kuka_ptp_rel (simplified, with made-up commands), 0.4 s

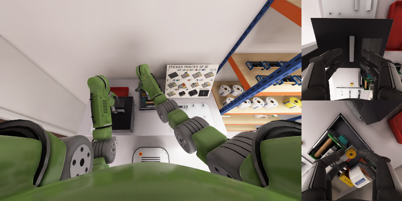R joints -26 39 7 52 139 121 113, 583 52 112, 0 1 -100, 62 79 1, 32, tips 18 -24 147, 18 24 146, -18 24 146, -18 -24 146. L joints 10 -38 82 69 119 149 -70, 413 255 188, 0 0 -100, 100 0 0, 46, tips 18 31 147, 18 -31 146, -18 -31 147, -18 31 146. Torso joints 845. Base. Head 0 60. Camera 100 2 824, 50 0 -87, 0 -100 0

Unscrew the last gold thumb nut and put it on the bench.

R: PTP_REL {A1 0.04, A2 0.03, A3 0.20, A4 0.05, A5 -0.25, A6 0.44, A7 -0.30}
R: GRIP(31.9)
L: GRIP(46.5)
